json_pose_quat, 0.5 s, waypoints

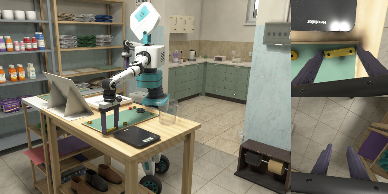R 378 -361 177, 0 0 -100, 19 98 0, 38. L 63 833 21, 0 0 -100, 34 94 0, 88. Base. Camera -470 2057 572, 25 -93 -26, -97 -26 1
{"right": {"position": [0.378, -0.361, 0.177], "rotation": [0.002, 0.094, 0.996, -0.002], "gripper": 0.038}, "left": {"position": [0.063, 0.833, 0.021], "rotation": [0.000, 0.172, 0.985, -0.002], "gripper": 0.088}, "base": [0.000, 0.000, 0.000]}

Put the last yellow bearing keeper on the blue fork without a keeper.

{"right": {"rotation": [-0.001, 0.096, 0.995, -0.002]}, "left": {"position": [0.063, 0.834, 0.021], "gripper": 0.068}}
